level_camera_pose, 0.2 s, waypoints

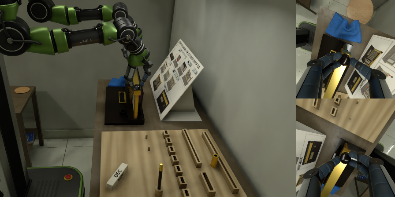R -11 438 909, 0 100 0, -78 0 -62, 19, tips 0 -21 144, 12 16 146, -12 15 145. L -48 439 1227, 0 100 0, 92 0 39, 18, tips 0 18 144, 12 -17 146, -12 -17 146. Base. Camera 1423, 4 48 88, 100 -7 0
R497609477500600500422500438019t500500500i500500500m500500500 L488610557500600500592500539018t500500500i500500500m500500500 B500500500

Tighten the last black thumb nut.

R497609477500600500423500436005t500501500i500499500m500499500 L488609557500600500591500541005t500499500i500501500m500501500
